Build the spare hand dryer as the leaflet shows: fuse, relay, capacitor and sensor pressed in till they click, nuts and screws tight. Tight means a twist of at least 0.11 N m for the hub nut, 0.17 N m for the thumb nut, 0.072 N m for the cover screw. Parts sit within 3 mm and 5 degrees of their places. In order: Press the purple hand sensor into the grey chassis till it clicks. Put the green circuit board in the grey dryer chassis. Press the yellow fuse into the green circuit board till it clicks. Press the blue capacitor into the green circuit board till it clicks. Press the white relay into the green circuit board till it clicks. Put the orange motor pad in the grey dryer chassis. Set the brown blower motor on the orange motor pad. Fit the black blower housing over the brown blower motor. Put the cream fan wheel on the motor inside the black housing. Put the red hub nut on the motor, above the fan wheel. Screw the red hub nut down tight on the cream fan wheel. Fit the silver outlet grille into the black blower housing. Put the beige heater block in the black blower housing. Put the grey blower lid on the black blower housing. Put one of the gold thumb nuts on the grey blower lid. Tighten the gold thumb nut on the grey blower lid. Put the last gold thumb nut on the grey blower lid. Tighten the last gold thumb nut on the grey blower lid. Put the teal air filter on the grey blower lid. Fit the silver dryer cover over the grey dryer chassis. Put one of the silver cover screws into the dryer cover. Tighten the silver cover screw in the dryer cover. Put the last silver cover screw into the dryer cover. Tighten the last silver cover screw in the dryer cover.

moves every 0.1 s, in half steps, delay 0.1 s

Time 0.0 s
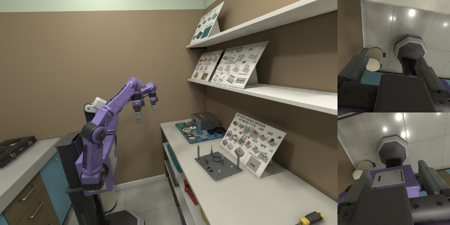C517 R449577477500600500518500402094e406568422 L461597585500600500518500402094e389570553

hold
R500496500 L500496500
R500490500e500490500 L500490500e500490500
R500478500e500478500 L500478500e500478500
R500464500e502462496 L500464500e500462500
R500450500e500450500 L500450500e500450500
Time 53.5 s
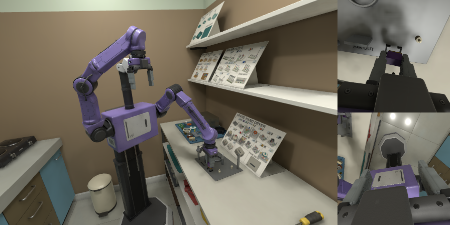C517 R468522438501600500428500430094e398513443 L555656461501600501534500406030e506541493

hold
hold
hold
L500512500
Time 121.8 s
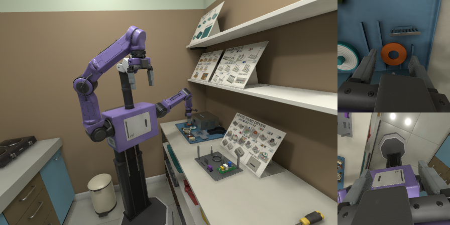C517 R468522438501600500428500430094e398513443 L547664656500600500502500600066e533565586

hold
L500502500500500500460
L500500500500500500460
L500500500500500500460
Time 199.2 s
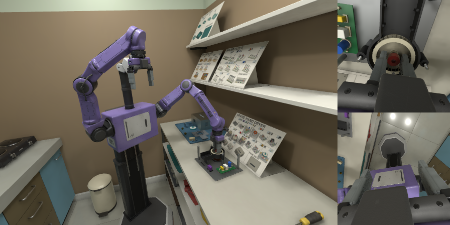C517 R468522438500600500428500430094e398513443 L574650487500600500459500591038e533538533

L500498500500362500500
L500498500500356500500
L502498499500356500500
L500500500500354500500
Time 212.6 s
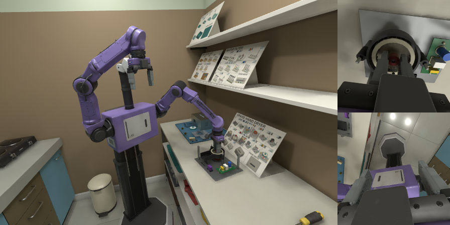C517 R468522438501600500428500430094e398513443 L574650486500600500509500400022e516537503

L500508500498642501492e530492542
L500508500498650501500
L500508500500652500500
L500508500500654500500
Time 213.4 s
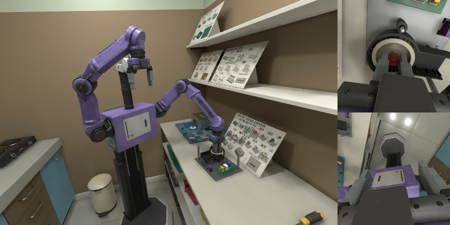C517 R468522438501600500428500430094e398513443 L574650486501600500402500482022e525535519

L500508500500646500500
L500506500500608500500
L502506499500564500500
hold
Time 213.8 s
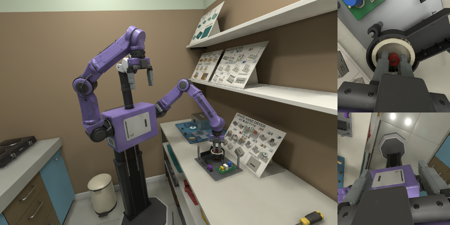C517 R468522438501600500428500430094e398513443 L574650486500600500410500543022e529536526

L502506499500512500500
hold
hold
L501506502500504500514
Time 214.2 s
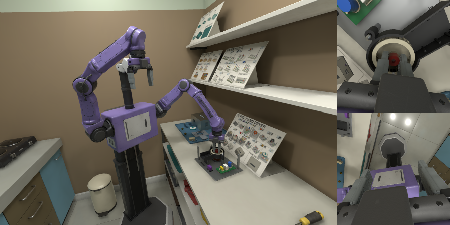C517 R468522438501600500428500430094e398513443 L574650486500600500412500547022e530537527

L501506502500502500509
L502504499500502500500
L500500500
hold
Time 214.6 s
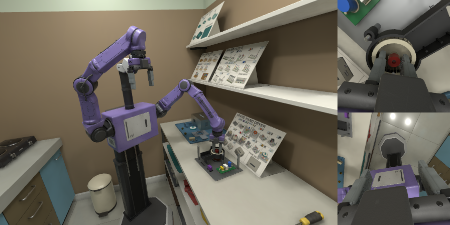C517 R468522438500600500428500430094e398513443 L574651486500600500412500548031e530537527

hold
L500500500
hold
hold
hold
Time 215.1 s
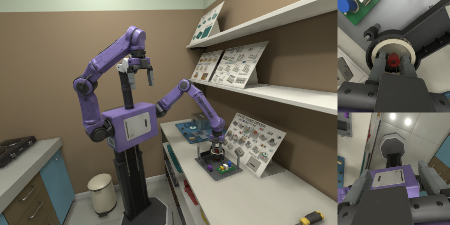C517 R468522438500600500428500430094e398513443 L574651486500600500412500548031e530537527

hold
L500476503
L499452508500500500503
L494438526500496500500
L487440551500494500494
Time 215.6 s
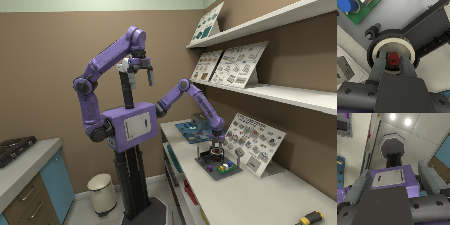C517 R468522438500600500428500430094e398513443 L574646487500600500412501547034e528534529

L478458585500490500500
L473474616501486502500
L469492638501484502500
L466500648501482502496
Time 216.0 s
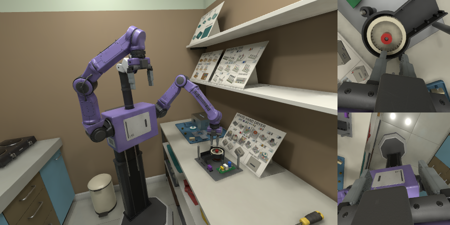C517 R468522438501600500428500430094e398513443 L571640500501600500410501543028e523527540

L464506652501482502500
L462508653501482502500e459474569
L462510653501480502500e456474552
L462510653501480502496e455476530
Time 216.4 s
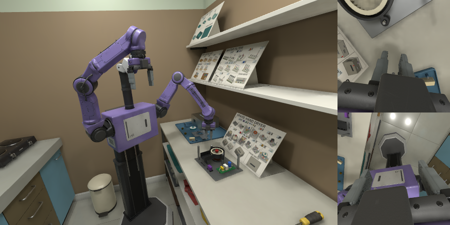C517 R468522438500600500428500430094e398513443 L566641523500600499406500534024e516523552

L464510655502480499500e459478515
L464508655502482499500e465480503
L465508656502482499500e476486498
L465508656503482500497e486492498
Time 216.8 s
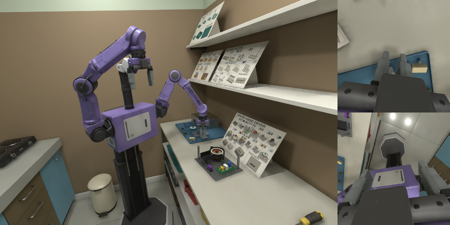C517 R468522438500600500428500430094e398513443 L560643549500600499403500523020e511520554

L466508655503480500500e495498504
L466508655503480500500e502504513
L466508655502480499500e508508521
L465508656502482499500e514514527
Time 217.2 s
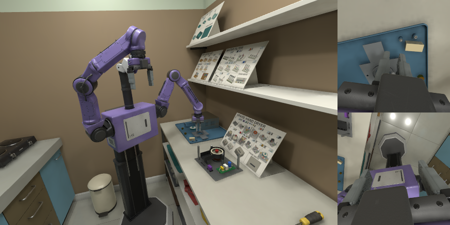C517 R468522438501600500428500430094e398513443 L555644569500600499401500514017e510520556

L465508656502482499500e519518533
L465508656503482500500e523524538
L465508656503482500500e526528543
L465508656503482500500e530534548
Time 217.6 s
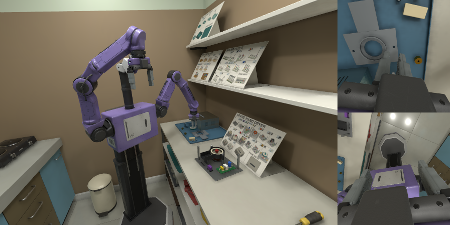C517 R468522438501600500428500430094e398513443 L550645593500600499400500505017e513523563

L465508656503482500500e532540551
L465508656503480500500e534546554
L463510657503480500500e535552556
L465508656503480500500e535560559
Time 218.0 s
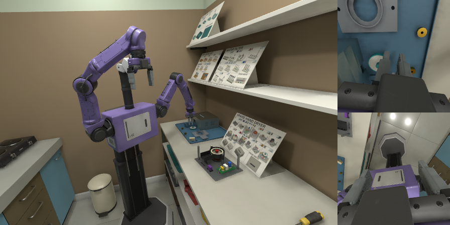C517 R468522438501600500428500430094e398513443 L544647619500600499400500493017e517529571

L465508656503482500500e534568561
L465508653502482499500e534576561
L466508648502482499500e538586559
L469508638502484499500e539592554
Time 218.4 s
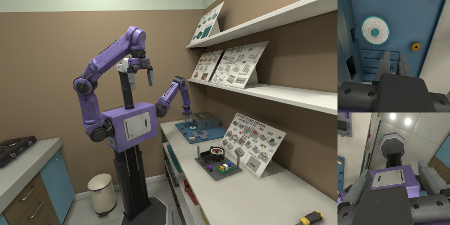C517 R468522438501600500428500430094e398513443 L538649643500600499401500483017e523540580

L475506612503488500500e533584543
L482504584503492500500e525570531
L489502550e516546518
hold
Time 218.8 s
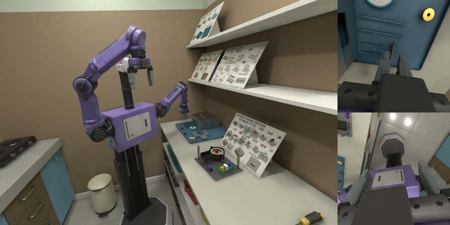C517 R468522438501600500428500430094e398513443 L535649657500600499403500478017e527552586

hold
hold
L501500502500498500500
L500500500
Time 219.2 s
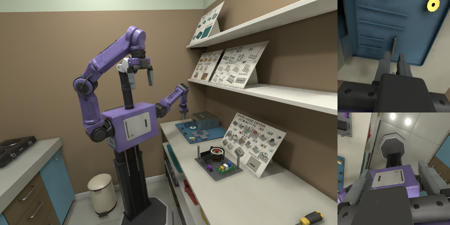C517 R468522438501600500428500430094e398513443 L535649659500600500403500477017e527553586

hold
hold
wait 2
L500522500e508516504
L500544500500502500500e515534507
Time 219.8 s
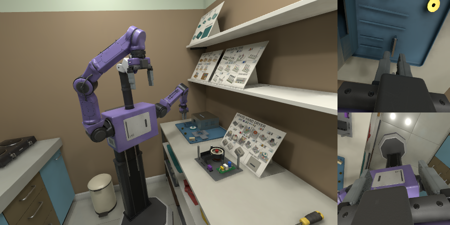C517 R468522438501600500428500430094e398513443 L535650659500600500403500476017e528553587

L498564501e520550508
L498570501e519554509
L498564501e517552507
L500554500e516544501
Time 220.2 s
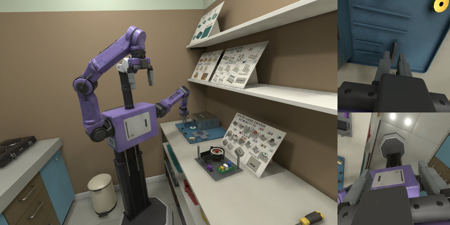C517 R468522438500600500428500430094e398513443 L535660659500600499403500477017e530561588

L498534501
hold
L500506500
L500502500502500499483
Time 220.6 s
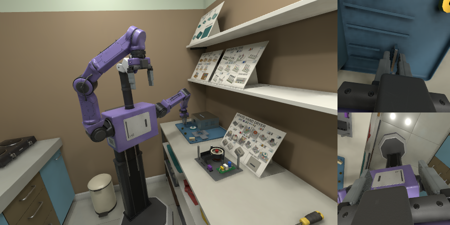C517 R468522438501600500428500430094e398513443 L535664659500600500403500477017e532565588

hold
hold
hold
hold
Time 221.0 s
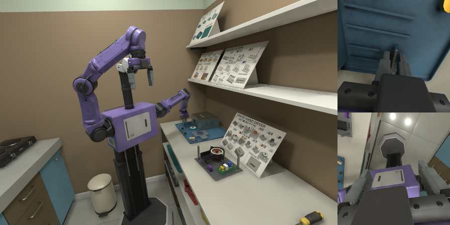C517 R468522438501600500428500430094e398513443 L535664659500600500403500477006e532565588

hold
hold
hold
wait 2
L500484500
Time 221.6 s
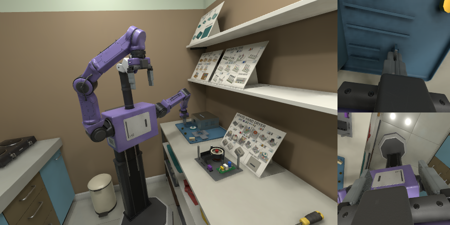C517 R468522438501600500428500430094e398513443 L535664659500600500403500477003e532565588

L500472500e508494487
L500462500e510492483
L499466498
L499476498
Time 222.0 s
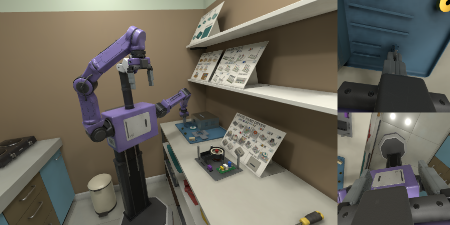C517 R468522438501600500428500430094e398513443 L535660659500600500403500477003e533564586

hold
hold
hold
hold
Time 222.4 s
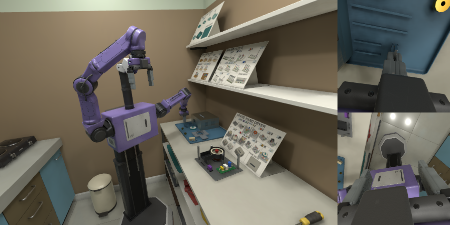C517 R468522438501600500428500430094e398513443 L535658659500600500403500477003e533563585

hold
L510496476
L520492449
L533486412
L541480386498498501500
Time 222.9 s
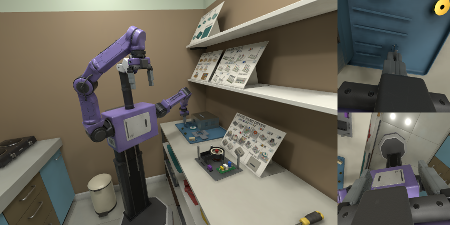C517 R468522438501600500428500430094e398513443 L536658656500600501403500477003e534559581

L544478367498498501500
L546476358
L543478355498498501500e510440391
L542478354498496501500e504446389
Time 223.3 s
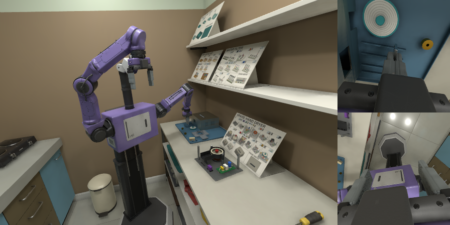C517 R468522438500600500428500430094e398513443 L543654636500600501403500476003e536548567

L538478354e498452385
L537478353e490454387
L534478352497498500500e482458387
L531476352497496500500e474460386
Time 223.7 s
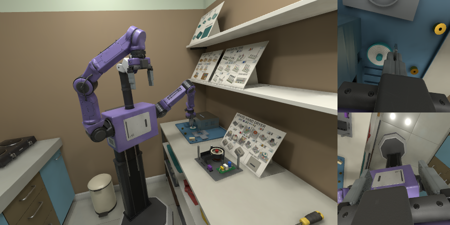C517 R468522438500600500428500430094e398513443 L549651614500600501403500475003e536541549

L527476350e467464386
L523476350e460468386
L520478350498498501500e451472387
L518478351498496501500e445476389
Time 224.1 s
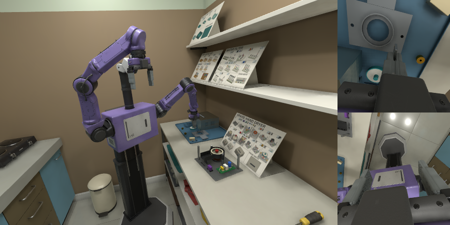C517 R468522438500600500428500430094e398513443 L554648591500600500404500473003e530536531

L516478351e437480392
L513476350e429484395
L509476348497496500500e421486401
L506476348e416490408
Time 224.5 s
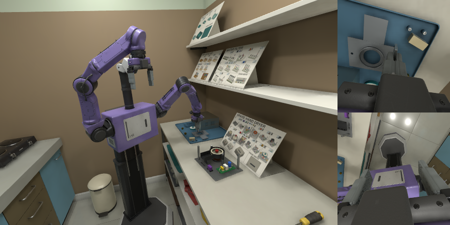C517 R468522438500600500428500430094e398513443 L556644569500600500404500472003e520533514

L503476347497496500500
L502476348
L497476349498496501500e409484450
L494476349e412474477
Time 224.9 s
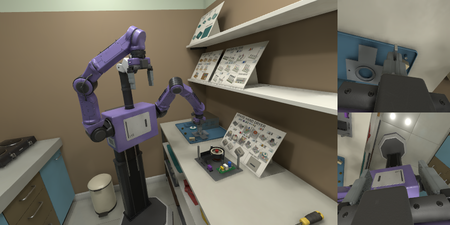C517 R468522438500600500428500430094e398513443 L557641546501600500405501470003e506532502

L492476348498496501500e418464500
L490476349e429462514
L487474349497496500500e441464521
L484474348e452468522
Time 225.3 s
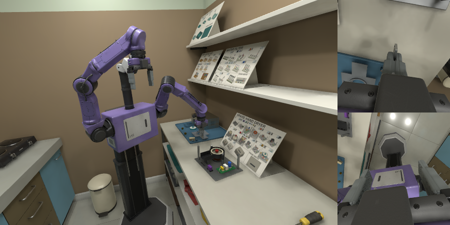C517 R468522438501600500428500430094e398513443 L555638523500600501405500468003e494527502

L482474348497496500500e462472523
L479476348e475478523
L477480352e488484521
L476488357497498500500e503490518
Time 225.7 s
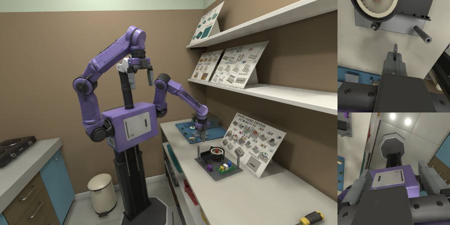C517 R468522438500600500428500430094e398513443 L552634497500600500406500467003e489524504

L477512376497496500500e521500509
L479534396e538508502
L485548425e545514497
L491546450e540516494
